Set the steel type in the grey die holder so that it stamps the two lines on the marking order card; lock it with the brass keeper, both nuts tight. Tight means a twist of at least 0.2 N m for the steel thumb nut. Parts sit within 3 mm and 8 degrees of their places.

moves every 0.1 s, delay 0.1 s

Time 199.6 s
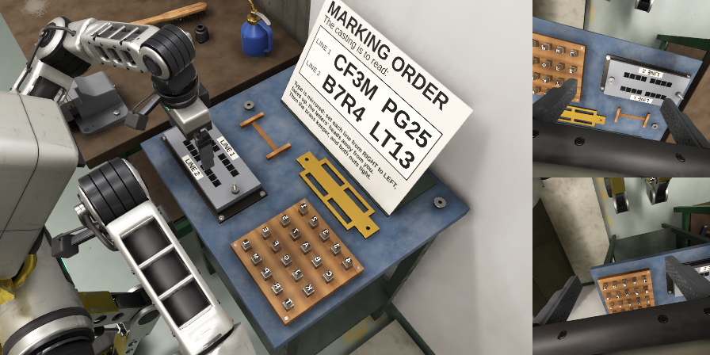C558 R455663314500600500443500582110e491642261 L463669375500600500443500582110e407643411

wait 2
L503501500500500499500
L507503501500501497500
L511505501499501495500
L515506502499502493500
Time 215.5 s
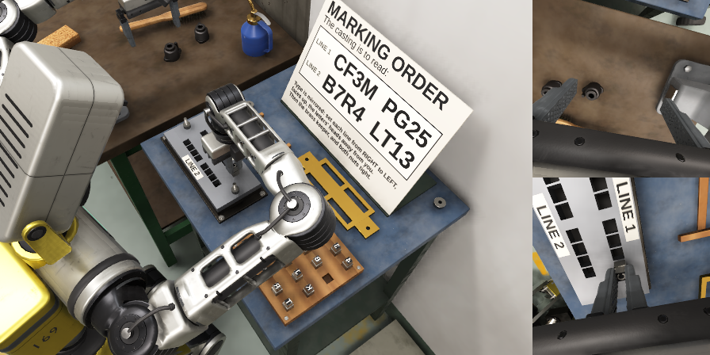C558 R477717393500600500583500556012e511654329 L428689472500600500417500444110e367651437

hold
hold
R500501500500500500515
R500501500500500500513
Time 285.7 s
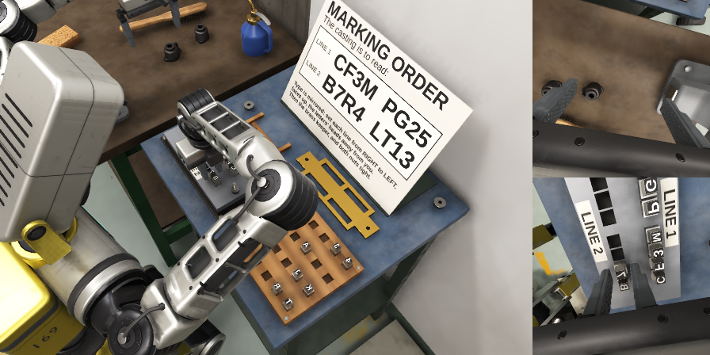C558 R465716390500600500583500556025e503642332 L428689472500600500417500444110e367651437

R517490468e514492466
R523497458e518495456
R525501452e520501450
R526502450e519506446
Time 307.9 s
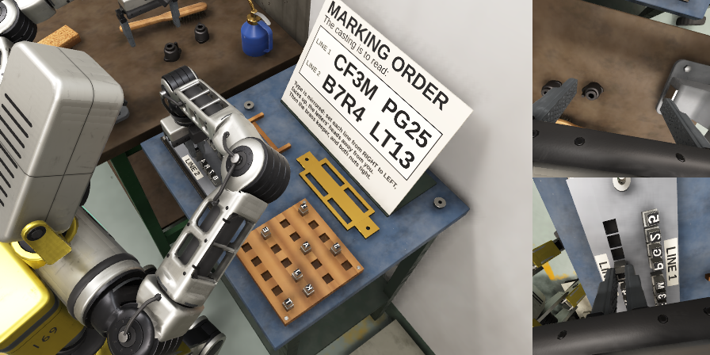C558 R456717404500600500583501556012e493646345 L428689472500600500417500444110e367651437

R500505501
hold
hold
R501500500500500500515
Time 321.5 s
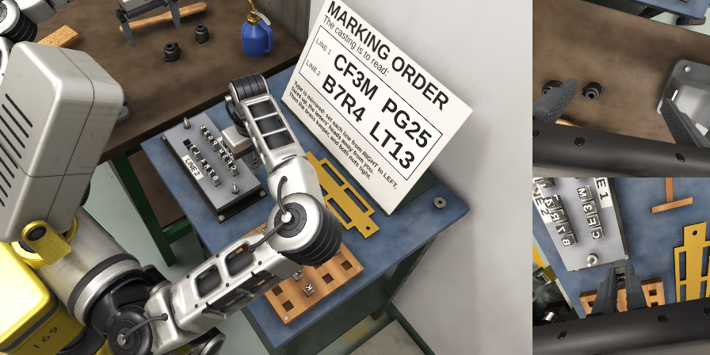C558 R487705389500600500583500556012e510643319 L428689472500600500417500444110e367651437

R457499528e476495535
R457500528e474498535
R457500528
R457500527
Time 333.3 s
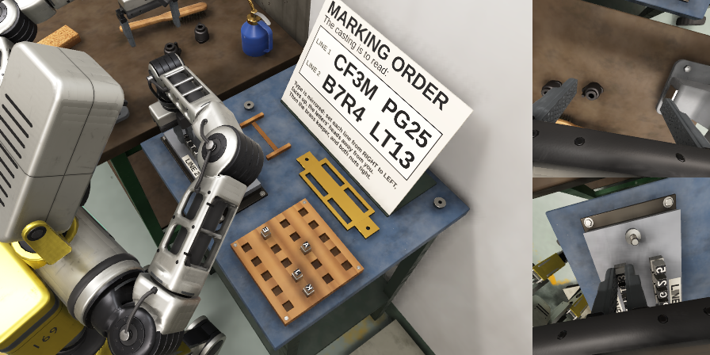C558 R448719416500600500583500556012e483650354 L428689472500600500417500444110e367651437

R500500500500500500513
hold
hold
R500495500
R500484501
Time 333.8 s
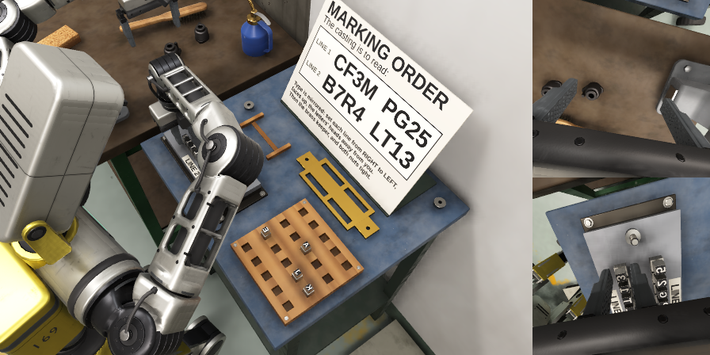C558 R448719416500600500583500556025e483650354 L428689472500600500417500444110e367651437

R503473500
R508467497
R519471493500500500540
R536485487500500500540
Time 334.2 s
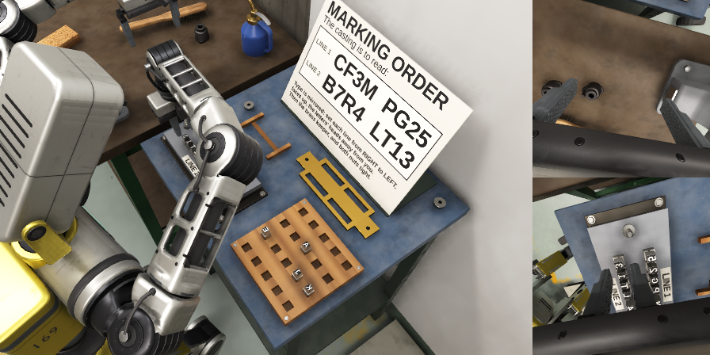C558 R449709415500600500583500556025e483646352 L428689472500600500417500444110e367651437

R549497482500500500540
R554502481500500500531
R553502480e529500473
R553502480
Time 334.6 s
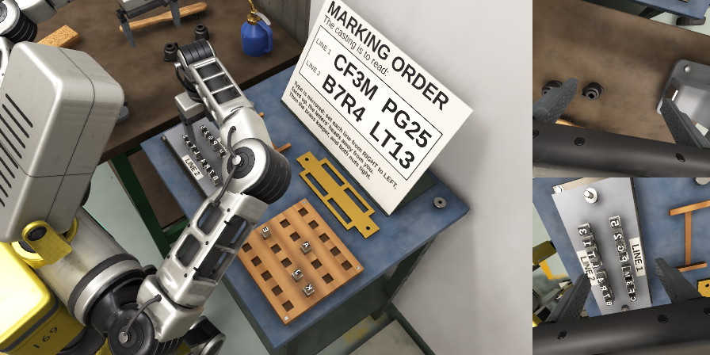C558 R465705410500600500583500556085e495645342 L428689472500600500417500444110e367651437

R553501480
R553501480
R552501480
R553502480
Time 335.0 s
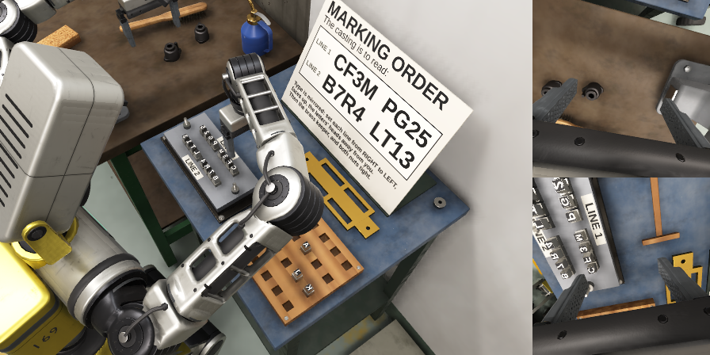C558 R490706401500600500583500556092e506646330 L428689472500600500417500444110e367651437

R554503480
R554503480e513506479
R553504479e511506481
R552505480e510508484
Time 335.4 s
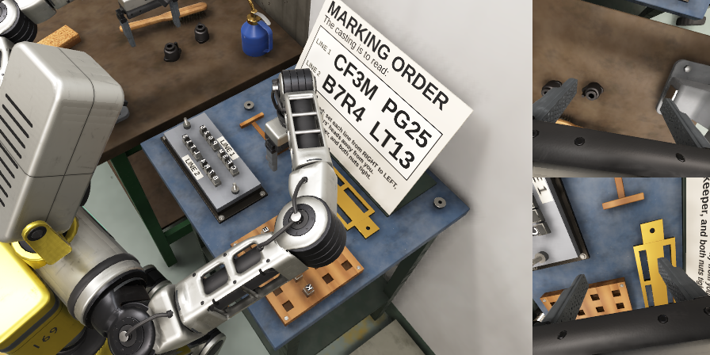C558 R513707392499600500583500556092e513650320 L428689472500600500417500444110e367651437

R547512482
R537525487
R524533491
R511531496
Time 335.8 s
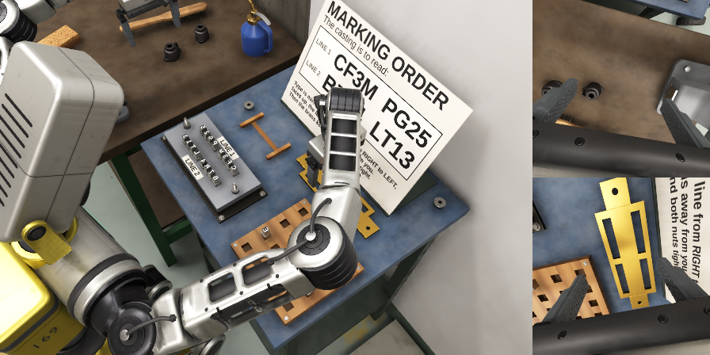C558 R531711386499600500583500556092e518655314 L428689472500600500417500444110e367651437

R503524499
R500518500
R500512500
R499506500
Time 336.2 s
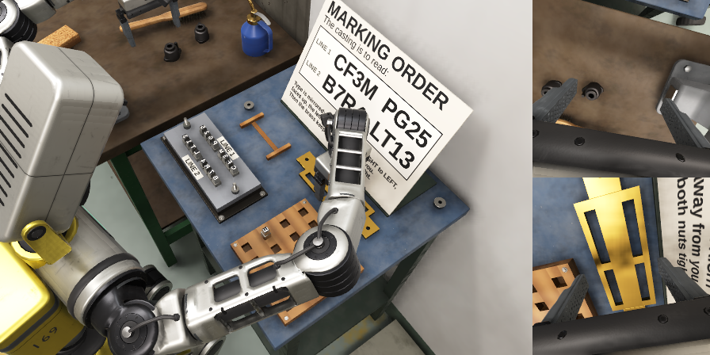C558 R535724384500600500583500556092e519660314 L428689472500600500417500444110e367651437

hold
hold
hold
R500505501
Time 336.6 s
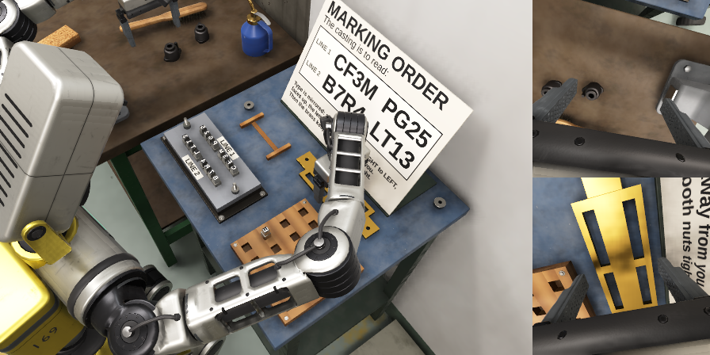C558 R535725384500600500583500556092e520660314 L428689472500600500417500444110e367651437

R500511501
R500513501
R500511501
R500509500
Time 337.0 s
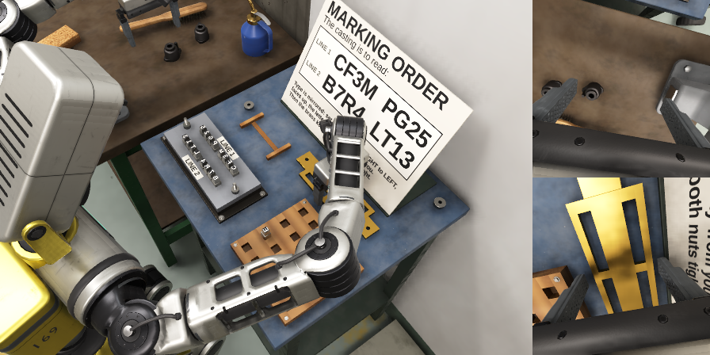C558 R535729384500600500583500556092e520662315 L428689472500600500417500444110e367651437

R500506500
hold
R500501500
R500500500500500500460
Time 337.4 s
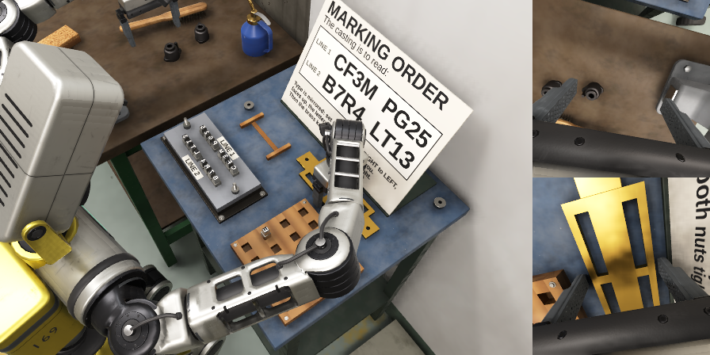C558 R535731384500600500583500556092e520663315 L428689472500600500417500444110e367651437

R500500500500500500460
R500500500500500500460
R499500500500500500490
R500499500500500500490
R500494500500500500490
R499486500
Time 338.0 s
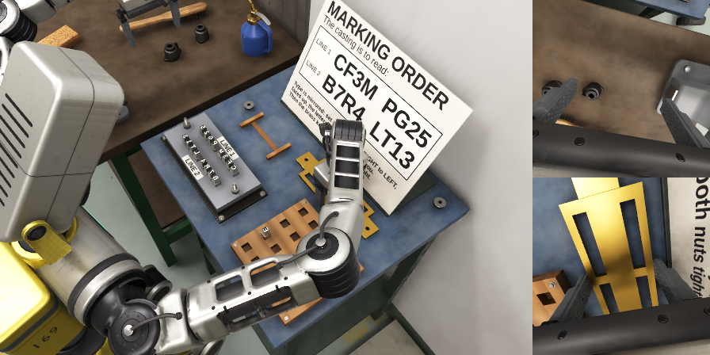C558 R535731384500600500583500556079e520663315 L428689472500600500417500444110e367651437

R494472502500500500500
R486463505e494480501
R470465510e492479504
R455476513e492483508
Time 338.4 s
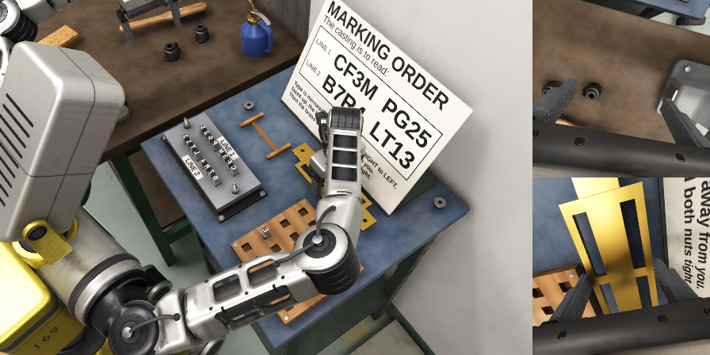C558 R531721386500600500583500556080e519659315 L429689472500600500417500444110e367651437

R446483516e491486513
R446485516e489486516
R446485516e487486518
R446485515e485486520
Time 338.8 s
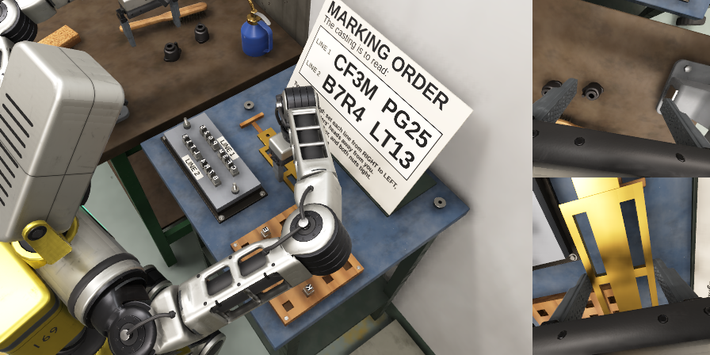C558 R509715392500600500583500556080e515653319 L429689472500600500417500444110e367651437

R446486515e483487521
R446485515e482488522
R447485515e479487523
R447484515e477488524
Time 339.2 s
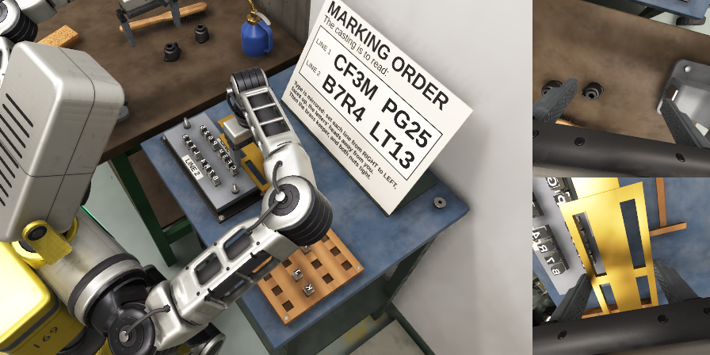C558 R486710398500600500583500556080e508647328 L429689472500600500417500444110e367651437

R450486514e476491524
R454489513e476493522
R467499509e483497517
R480508505e491502512
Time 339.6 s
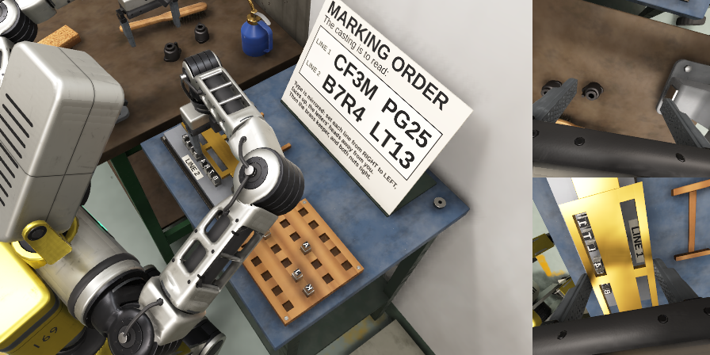C558 R466706404500600500583500556080e498643338 L428689472500600500417500444110e367651437

R492513502e498505506
R498512500e500505503
R500505500e500502501
hold
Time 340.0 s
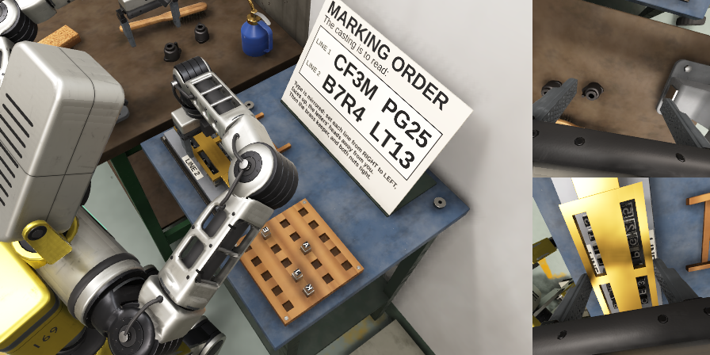C558 R462712405500600500583500556080e496645342 L428689472500600500417500444110e367651437

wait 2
R501498499
R501500499
R500502499
R499503499
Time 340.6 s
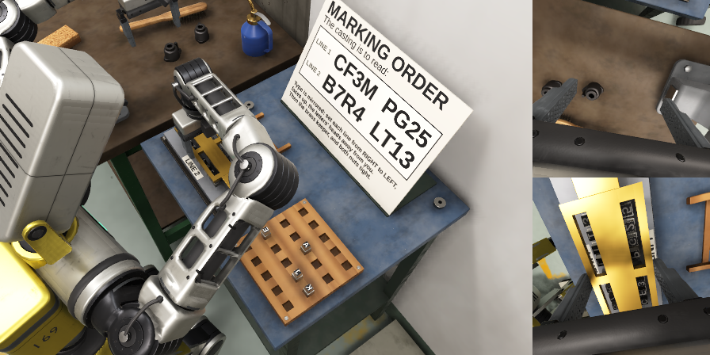C558 R463712405500600500583500556080e496645342 L428689472500600500417500444110e367651437

R499503499
R500503499
R500503500
R500503500
